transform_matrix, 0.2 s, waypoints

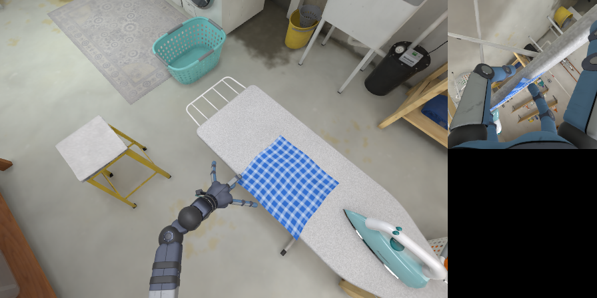R 385 126 875, 82 0 -58, 58 0 82, 37, tips 0 -27 146, 114 0 129, 0 27 147, -113 0 131. Base. Camera 239 40 1653, 25 26 -93, 72 -69 0
matrix: 0.004 0.575 0.818 0.385 1.000 -0.001 -0.005 0.126 -0.002 0.818 -0.575 0.875; gripper: 0.037; thumb: 0.000 -0.027 0.146; index: 0.114 0.000 0.129; middle: 0.000 0.027 0.147; ring: -0.113 0.000 0.131
base: 0.000 0.000 0.000

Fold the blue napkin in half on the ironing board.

matrix: 0.004 0.576 0.817 0.404 1.000 -0.001 -0.004 0.123 -0.002 0.817 -0.576 0.875; gripper: 0.027; thumb: 0.000 -0.021 0.144; middle: 0.000 0.017 0.143; ring: -0.113 0.000 0.130
